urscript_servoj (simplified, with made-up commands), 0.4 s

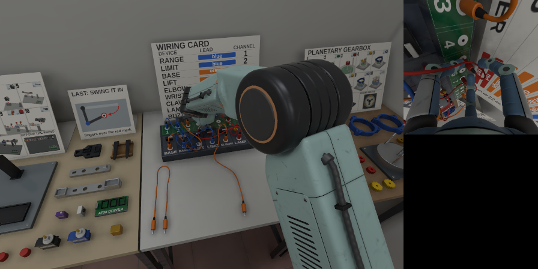R joints -14 30 88 -61 33 91, 660 50 70, 58 -32 -75, 65 -38 66, 30, tips 0 -22 147, 20 13 147, -20 12 147. Torso joints 146. Base. Camera 63 195 598, 68 -13 -72, -19 -98 0
servoj([-0.2410, 0.5258, 1.5340, -1.0705, 0.5754, 1.5833])
rq_move(201)
set_thumb([0.000, -0.022, 0.147])
set_index([0.020, 0.013, 0.147])
set_middle([-0.020, 0.012, 0.147])
set_torso([0.146])
set_base([0.000, 0.000, 0.0000])

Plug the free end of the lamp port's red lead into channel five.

servoj([-0.2404, 0.5201, 1.5317, -1.0603, 0.5787, 1.5710])
rq_move(210)
set_thumb([0.000, -0.021, 0.147])
set_index([0.018, 0.011, 0.147])
set_middle([-0.018, 0.011, 0.147])
